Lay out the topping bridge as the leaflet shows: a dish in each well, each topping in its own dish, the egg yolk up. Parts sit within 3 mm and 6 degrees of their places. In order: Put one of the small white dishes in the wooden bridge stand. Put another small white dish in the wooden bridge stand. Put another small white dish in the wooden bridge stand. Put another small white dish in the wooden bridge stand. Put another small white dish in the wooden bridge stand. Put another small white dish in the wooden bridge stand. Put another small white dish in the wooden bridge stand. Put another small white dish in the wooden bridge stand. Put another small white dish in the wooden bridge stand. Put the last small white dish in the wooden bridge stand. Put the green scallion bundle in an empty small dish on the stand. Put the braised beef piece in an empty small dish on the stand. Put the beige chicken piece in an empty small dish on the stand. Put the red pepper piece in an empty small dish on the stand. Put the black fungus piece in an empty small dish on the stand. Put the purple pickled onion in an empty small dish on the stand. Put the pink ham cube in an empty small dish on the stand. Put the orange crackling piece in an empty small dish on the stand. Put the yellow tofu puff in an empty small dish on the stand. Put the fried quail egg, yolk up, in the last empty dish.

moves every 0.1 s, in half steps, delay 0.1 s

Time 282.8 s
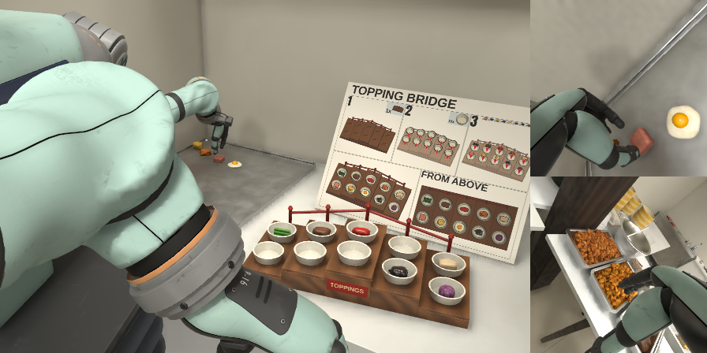C525 R505563304499600501598501480081t513490603i518589604m503589605e443515245 L472623566490599503466500406016t512481604i513440605m505464562e420583487

hold
L499502496t500504500i500496500
L499510496
L500516497i500497500
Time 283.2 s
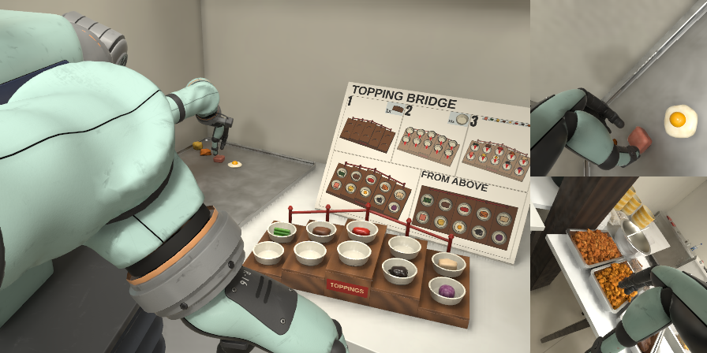C525 R505563304499600501598501480081t513490603i518589604m503589605e443515245 L472624565490599503466500406019t512482604i513439605m505464562e420583486

L500518497
L499514498
L499510498
L499506498
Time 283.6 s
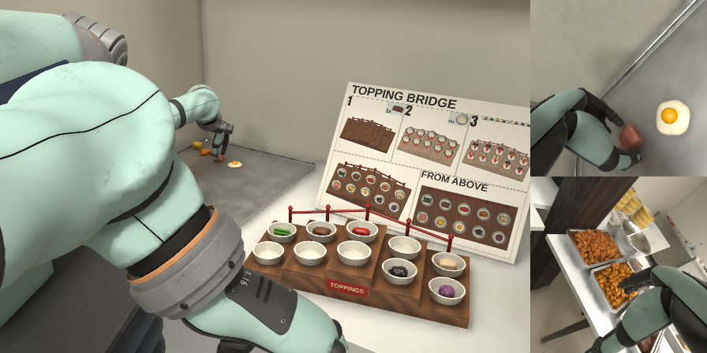C525 R505563304499600501598501480081t513490603i518589604m503589605e443515245 L472628565490599503466500406022t512484604i513437605m505464562e420584486

L499502498
hold
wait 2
Lt500495500i500505500
hold
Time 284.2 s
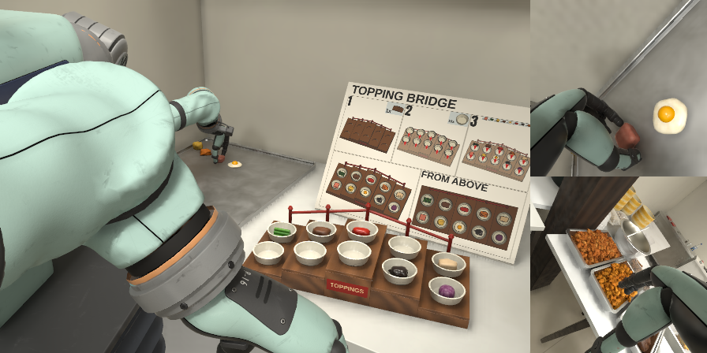C525 R505563304499600501598501480081t513490603i518589604m503589605e443515245 L472629565490599503466500406022t512484604i513437605m505464562e421585485

Li500505500
Lt500496500i500505500
Lt500497500i500505500
Lt500499500i500501500
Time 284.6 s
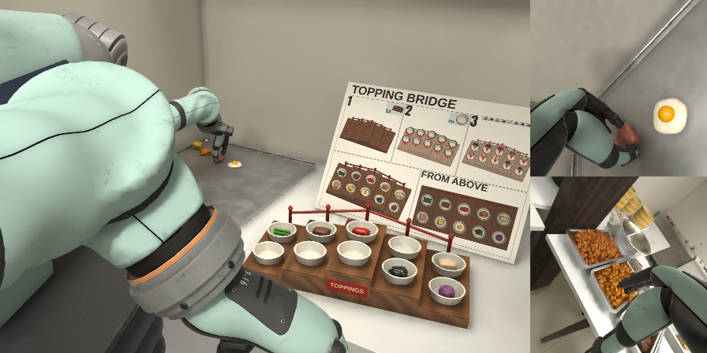C525 R505563304499600501598501480081t513490603i518589604m503589605e443515245 L472629565490599503466500406014t512479604i513442606m505464562e421585485

Lt500499500i500503499m500500499
Lm500500498
Lt500497499i500504499
Lm500500498
hold
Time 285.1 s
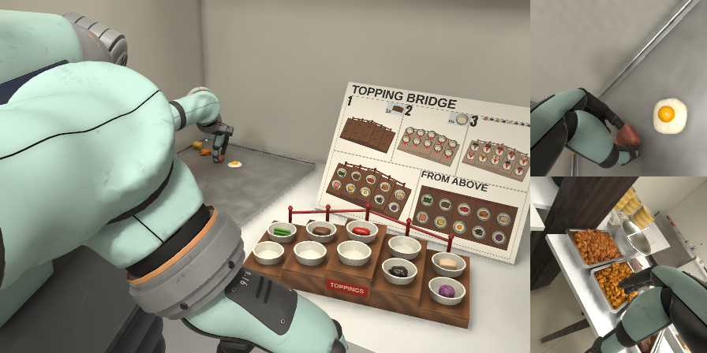C525 R505563304499600501598501480081t513490603i518589604m503589605e443515245 L472629565490599503466500406014t512480604i513444605m505463561e421585485

L499494498
L499490498
L497486500
L498482501
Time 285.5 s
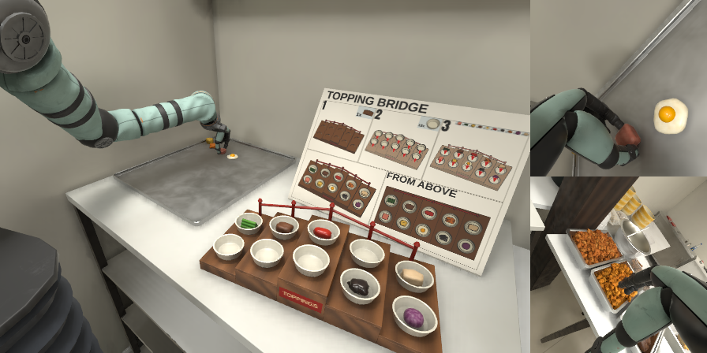C528 R473527209499600501596501471081t513490603i518589604m503589605e406478156 L464592472491599504458500409014t512480604i513444605m505463560e405548398

L500482500
hold
hold
hold
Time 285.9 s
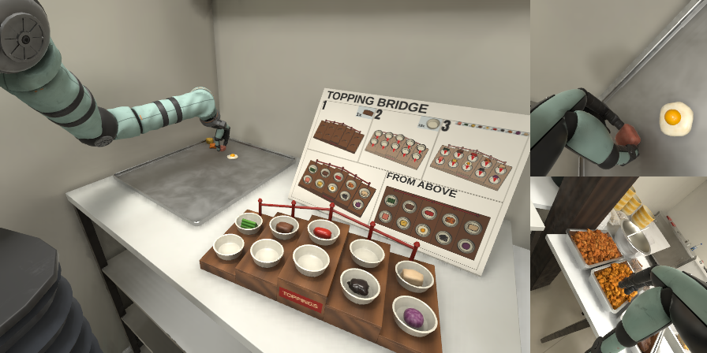C528 R473527209499600501596501471081t513490603i518589604m503589605e406478156 L464589472491599504458500409014t512480604i512444605m505463560e405547398

L499490499
L500482497
L507474493
L515468484
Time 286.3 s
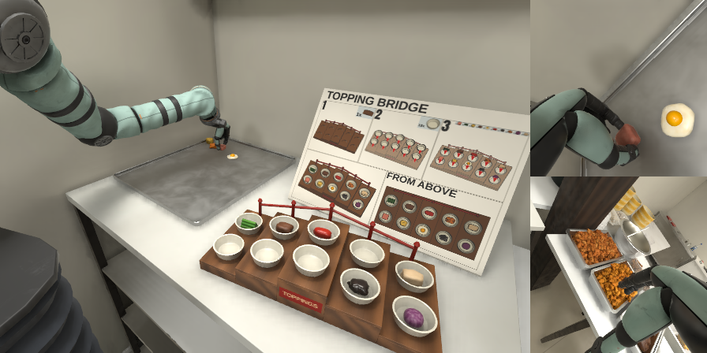C528 R473527209499600501596501471081t513490603i518589604m503589605e406478156 L464588472491599504458500409014t512480604i512444605m505463560e405547398

L534464469
R499498499 L550464454
L559468446
L560472441
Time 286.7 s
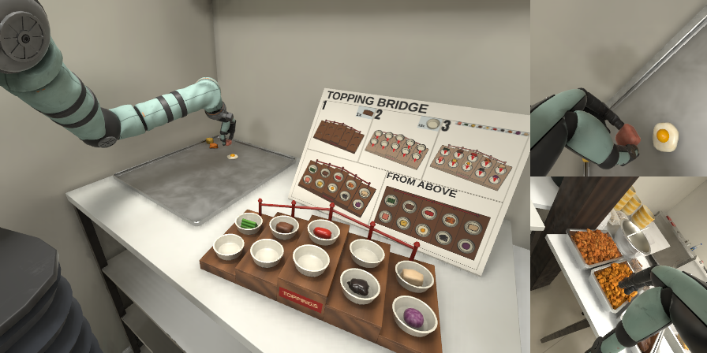C528 R473527209499600501596501471081t513490603i518589604m503589605e406478156 L472581466491599504458500409013t512480604i512444605m505463560e408548398

L557476439
L553478437500502500500
L550480434
L546482430e535516481
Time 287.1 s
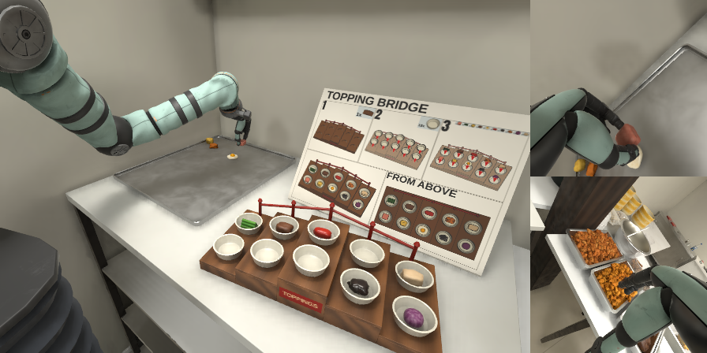C528 R473527209499600501596501471081t513490603i518589604m503589605e406478156 L485576452491599505457501410013t512480604i512444605m505463560e416552395

L543484427
L542486426
L537488425
L533488420
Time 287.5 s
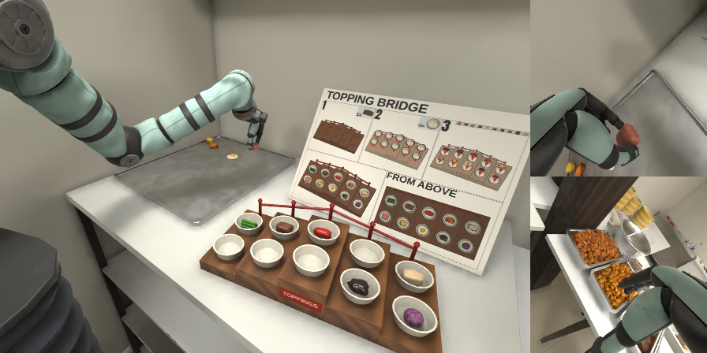C528 R473527209499600501596501471081t513490603i518589604m503589605e406478156 L495573436491599505457501410013t512480604i512444605m505463560e424556389

L529490419497502500500
L525494418
L519496418e526522453
L515496416
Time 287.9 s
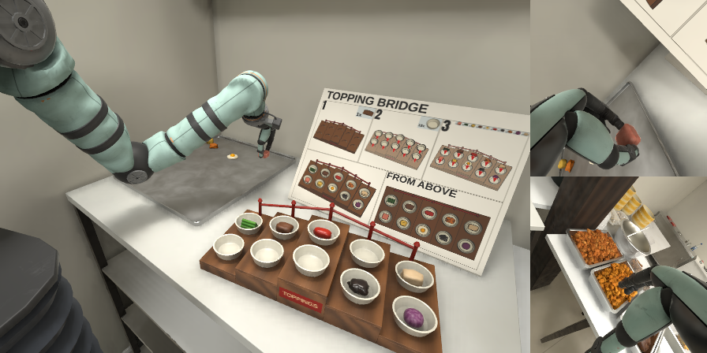C528 R473527209499600501596501471081t513490603i518589604m503589605e406478156 L502572418491600504457500410013t512480604i512444605m505463560e432562378

L510496415
L506496416
L501498417e508514443
L496498415
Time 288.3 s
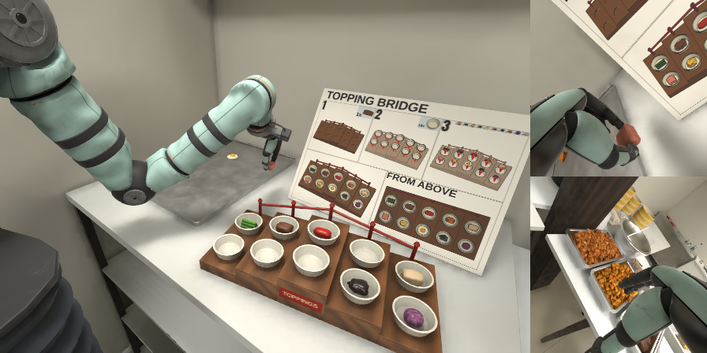C528 R473527209499600501596501471081t513490603i518589604m503589605e406479156 L505571399491600504456500410013t512480604i512444605m505463560e436567366

L491498418500502500500
L485498418
L479498418
L475498417e484508439
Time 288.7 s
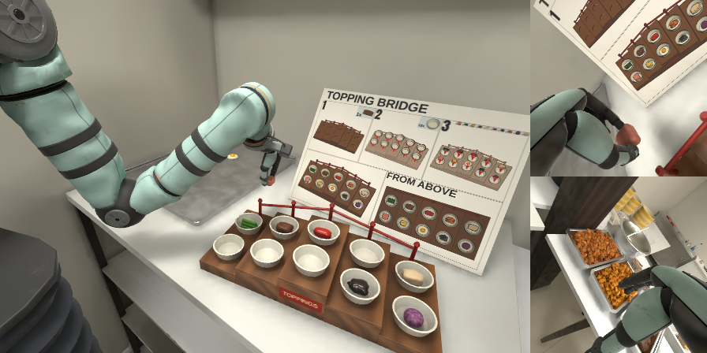C528 R473527209499600501596501471081t513490603i518589604m503589605e406478156 L504571380492600505456501410013t512480604i512444605m505463560e436570352

L470500420
L464502423e468506452
L457504427e464506471
L453508431499502501500e457504483
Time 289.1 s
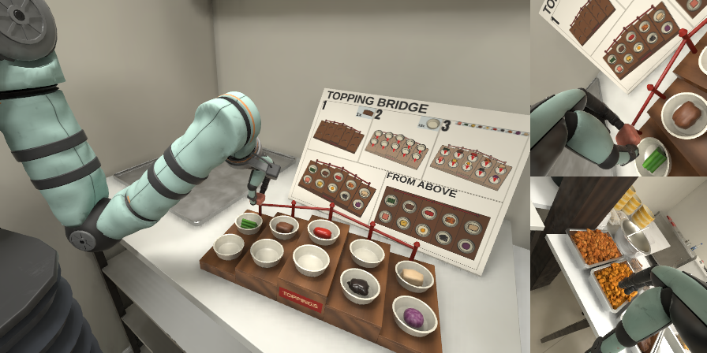C528 R473527209499600501596501471081t513490603i518589604m503589605e406478156 L497572362492600505456501410013t512480604i513444605m505463560e430571340

L451516438e450502493
L451524447e451500505
L467530468
L487532490
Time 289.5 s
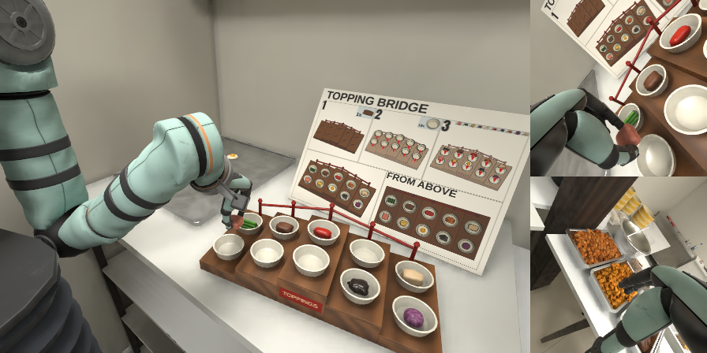C528 R473527209499600501596501471081t513490603i518589604m503589605e406478156 L487575347492600505455501411013t512480604i513444605m505463560e419572339

L496526501
L497516503
L499506501499500501500
hold
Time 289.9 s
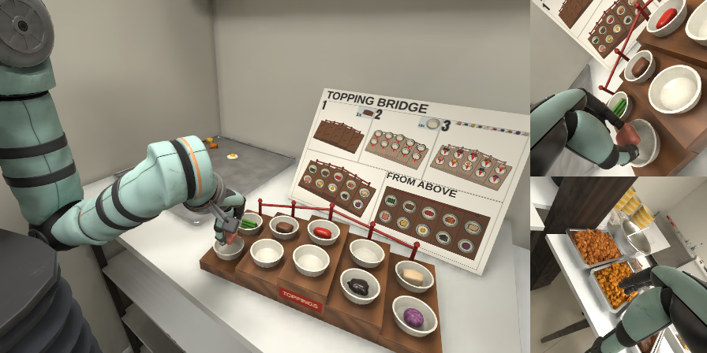C528 R473527209499600501596501471081t513490603i518589604m503589605e406479156 L485581346491600505455500411013t512480604i513444605m505463560e415572342

hold
hold
hold
L499500504
hold
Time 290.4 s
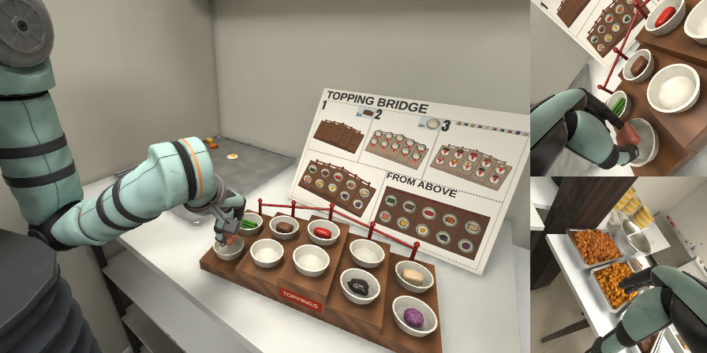C528 R473527209499600501596501471081t513490603i518589604m503589605e406478156 L485581346491599504455500411013t512480604i513444605m505463560e416572342

L499498504
hold
hold
L499504501
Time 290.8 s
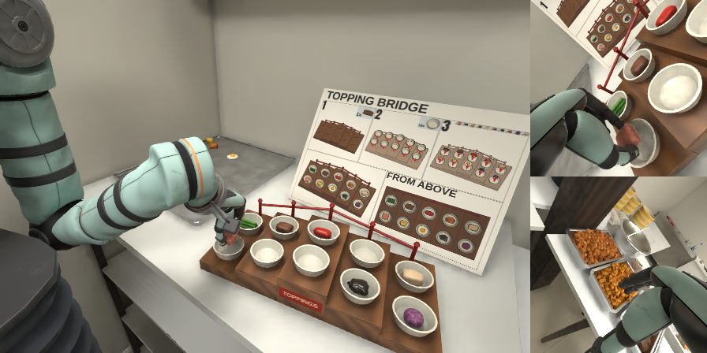C528 R473527209499600501596501471081t513490603i518589604m503589605e406478156 L485581346491599504455500411013t512480604i513444605m505463560e415572343

L499510501
L499510501
L499510501
L499508501
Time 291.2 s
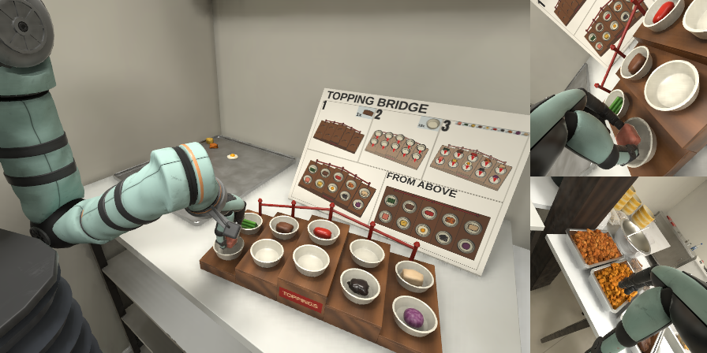C528 R473527209499600501596501471081t513490603i518589604m503589605e406478156 L485583346491599505455500411013t512480604i513444605m505463560e415572344

L499506501
hold
hold
hold
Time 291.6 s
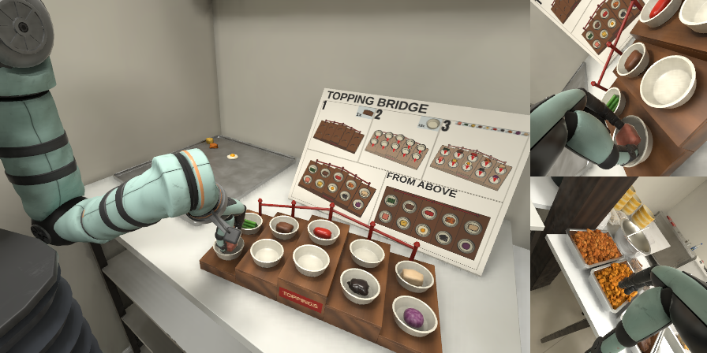C528 R473527209499600501596501471081t513490603i518589604m503589605e406479156 L485585346491599504455500411013t512480604i513444605m505463560e414572345

Lt500498500i501502500
Lt500501500i500501500
Li500499500
Lt500502500i500498500
Li500498500
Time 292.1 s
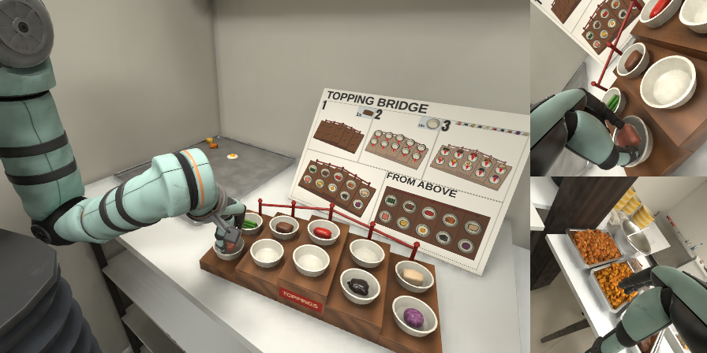C528 R473527209499600501596501471081t513490603i518589604m503589605e406478156 L485585346491599504455500411015t512481604i513443605m505463560e414572345

hold
Lt500499500
hold
hold
L499492504
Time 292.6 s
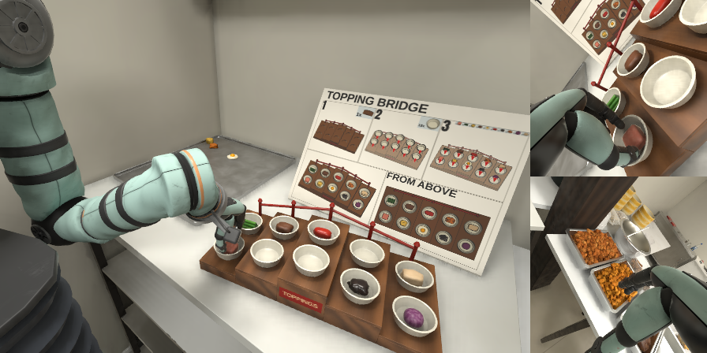C528 R473527209499600501596501471081t513490603i518589604m503589605e406479156 L485585346491599504455500411016t512481604i513442605m505463560e414572345

L499484504
L499476501i500499500m500500501e510500490
L499468501t500501500m500500502
L500458517500496500500i500499500
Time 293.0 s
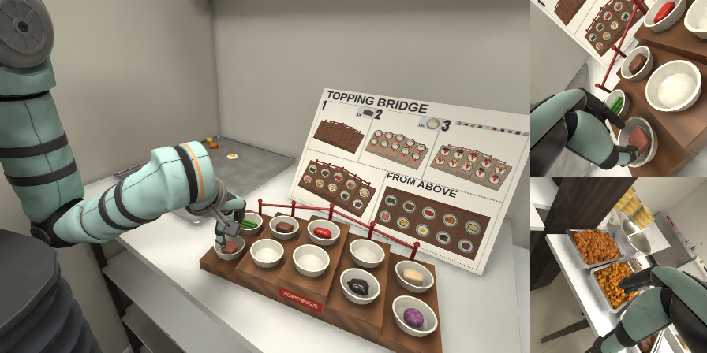C528 R473527209499600501596501471081t513490603i518589604m503589605e406478156 L485582346491599504455500411016t512481604i513441605m505463560e415572344

L502452535501494499500i500499500m500500502
L505458558500490497500
L506468576499486499500
L508476586500486497500
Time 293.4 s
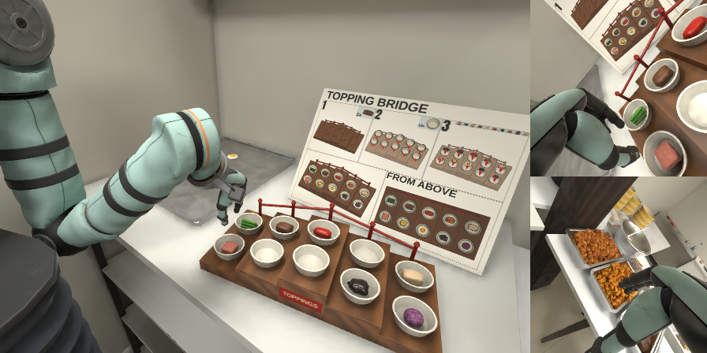C528 R473527209499600501596501471081t513490603i518589604m503589605e406478156 L486573354492600503459500409017t512481604i513440605m505464562e420572339

L508482589500486497500
L505488592500486497500e523498531
L504494590501486496500
L504496590503488497500
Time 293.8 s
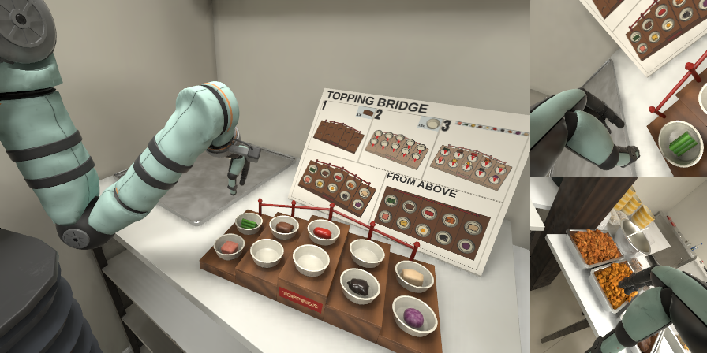C528 R473527209499600501596501471081t513490603i518589604m503589605e406478156 L488569373493600501469499405017t512481604i513440605m505464562e426572344

L499498592501488499500
L498498593500488497500e502492566
L495496593501490496500
L491496592503490497500
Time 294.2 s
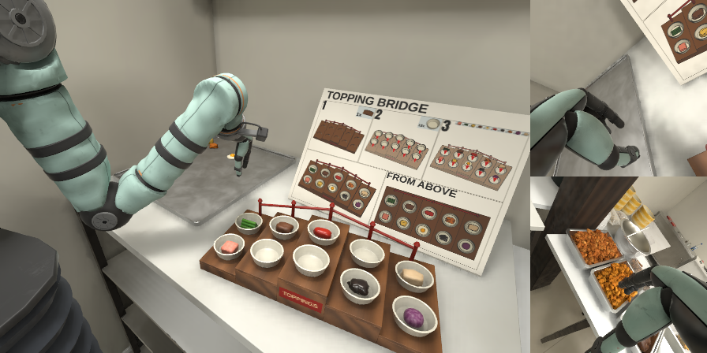C528 R473527209499600501596501471081t513490603i518589604m503589605e406478156 L488569393494600500478499402017t512481604i513440605m505464562e429570356

L490498591501490499500e488484567
L487498588500490497500
L484498588501490496500
L481498588503492497500e474474564
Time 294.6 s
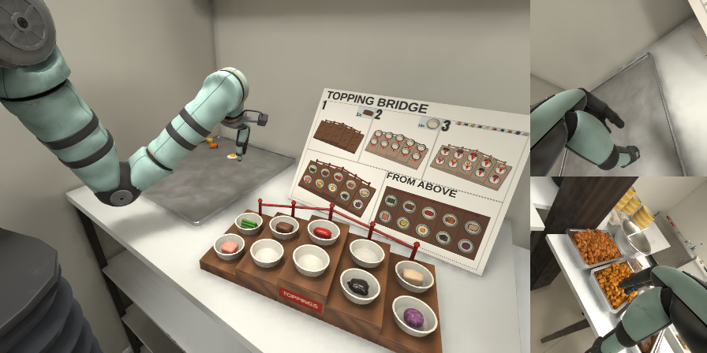C528 R473527209499600501596501471081t513490603i518589604m503589605e406479156 L486569413496600499486499401017t512481604i513440605m505464562e427567370

L475496588501492499500
L471496587501492499500
L473498585500492497500e468468555
L470500585500492497500
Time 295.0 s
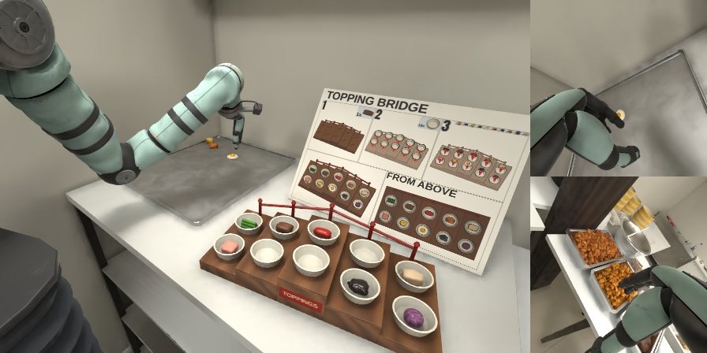C528 R473527209499600501596501471081t513490603i518589604m503589605e406479156 L482569432497600500492499400017t512481604i513440605m505464562e422561382

L467500585503492497500
L464500582503494497500
L460502581501494499500
L457504581501492499500
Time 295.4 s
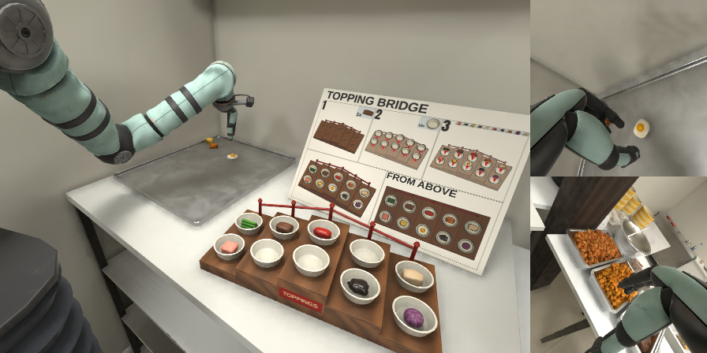C528 R473527209499600501596501471081t513490603i518589604m503589605e406479156 L475570451498600499498499400017t512481604i513440605m505464562e416554392

L456506580503492497500
L453508577503494497500
L451508575501494499500
L450512574501494499500e480466528
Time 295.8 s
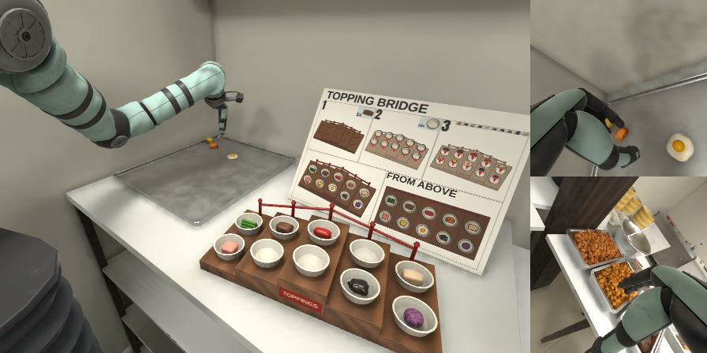C528 R473527209499600501596501471081t513490603i518589604m503589605e406479156 L466572468499600499503499400017t512481604i513440605m505464562e412548399

L451518570501494499500
L459528553503496500500
L472536534504496499500
L483536517
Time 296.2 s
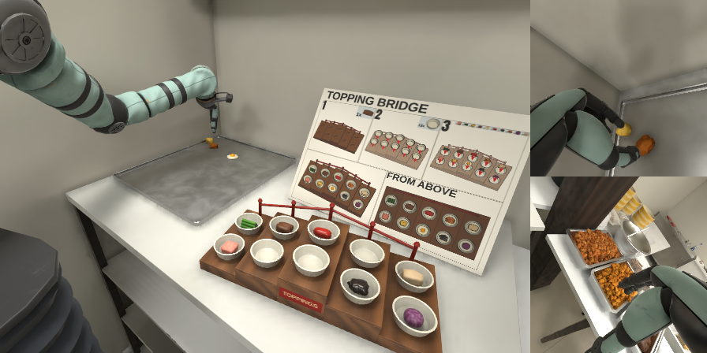C528 R473527210499600501596501471081t513490603i518589604m503589605e406479156 L456577483500600499507499400017t512481604i513440605m505464562e410541404

L493530504
L499522499
L499516499
hold
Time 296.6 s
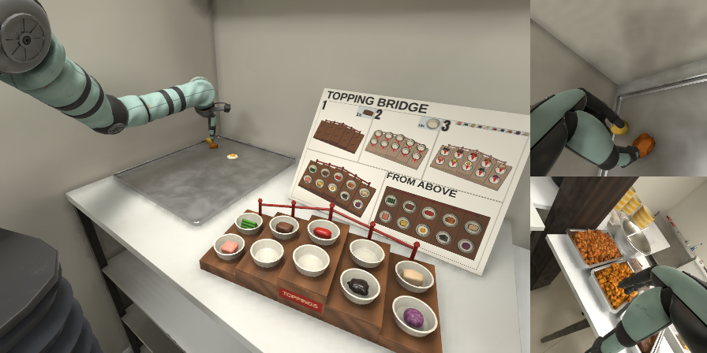C528 R473527209499600501596501471081t513490603i518589604m503589605e406479156 L454585485500600500509500400017t512481604i513440605m505464562e410542404

hold
hold
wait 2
L499496496
hold
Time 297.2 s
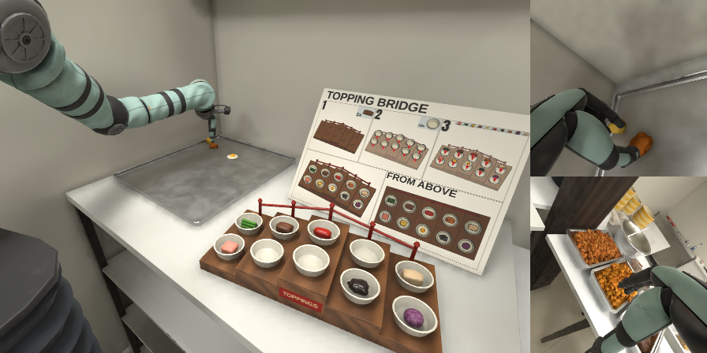C528 R473527209499600501596501471081t513490603i518589604m503589605e406479156 L454586485500600500509500400017t512481604i513440605m505464562e410542403

hold
hold
L500502497t501502500i500499500
L500512497500498500500
L500518497500496500500i500499500
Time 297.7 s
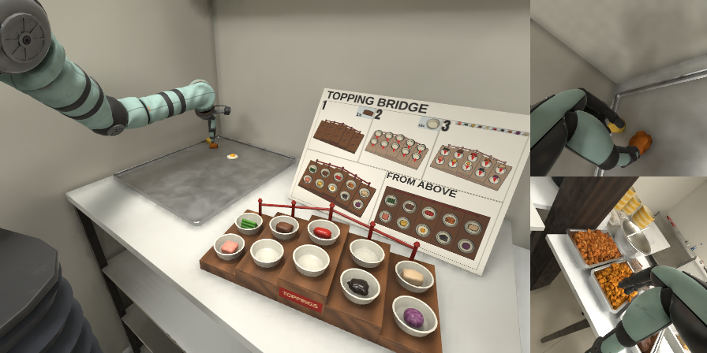C528 R473527209499600501596501471081t513490603i518589604m503589605e406479156 L454586485500600500509500400017t512482604i513440605m505464562e410543403

L500518497500496500500
L499516496
L497512497
L499506499
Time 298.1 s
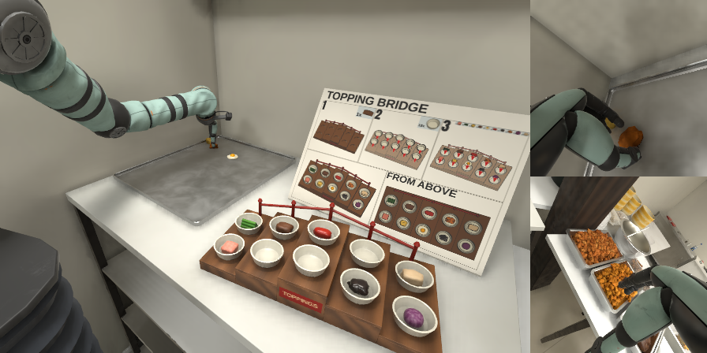C528 R473527209499600501596501471081t513490603i518589604m503589605e406479156 L455591484500600500511500401019t513483604i513439606m505464562e411544402

L499500499
L499498499
hold
hold
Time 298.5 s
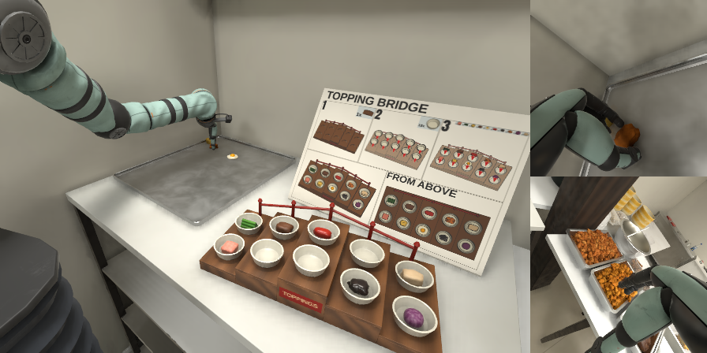C528 R473527209499600501596501471081t513490603i518589604m503589605e406479156 L455593484500600500511500401019t513483604i513439606m505464562e411544402

Lt500498501i500503500
Lt500495501i500506500
Lt500495500
Lt500494500i500506500
Lt500494500i500506500
Lt500498499i500503499
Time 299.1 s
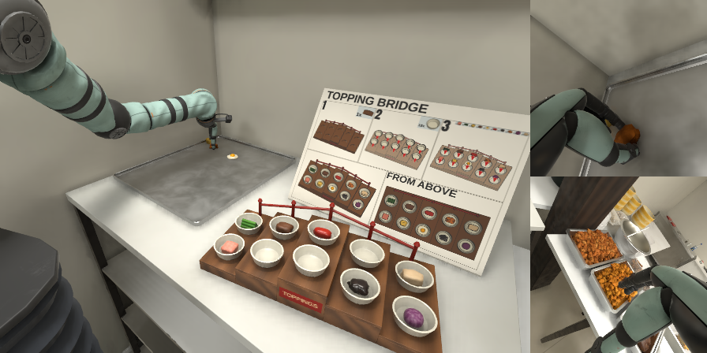C528 R473527209499600501596501471081t513490603i518589604m503589605e406479156 L455593484500600500511500401012t513478605i513444606m505464562e411544402

Lt500498499i501503499m500500499
Lm500500498
Lt500497499i500502499
Lm500500498
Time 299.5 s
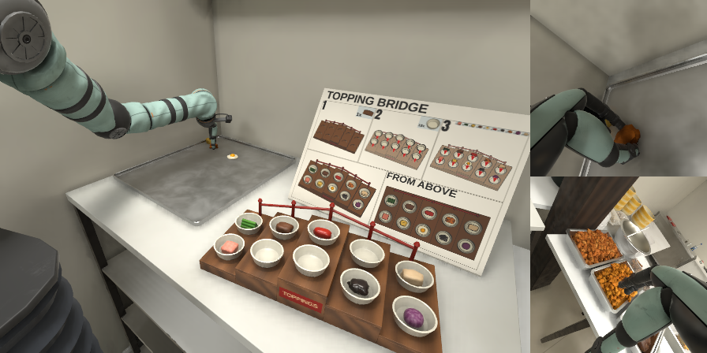C528 R473527209499600501596501471081t513490603i518589604m503589605e406479156 L455593484500600500511500401012t513479605i513445606m505463561e411544402

hold
hold
L499492499
L499488499
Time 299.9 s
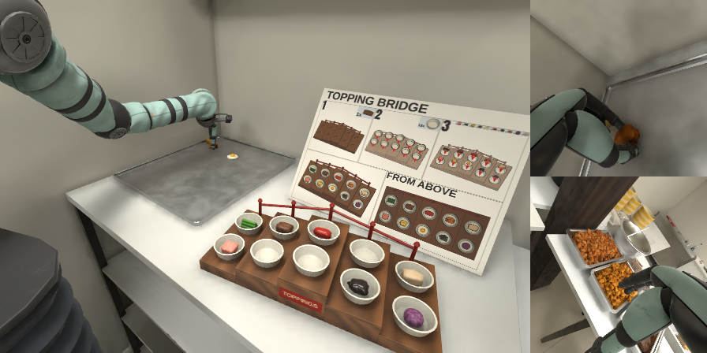C528 R473527209499600501596501471081t513490603i518589604m503589605e406479156 L455593484500600500511500401012t513478604i513445605m505463560e411544402

L499482499
L499476499
L499470499
L499468499
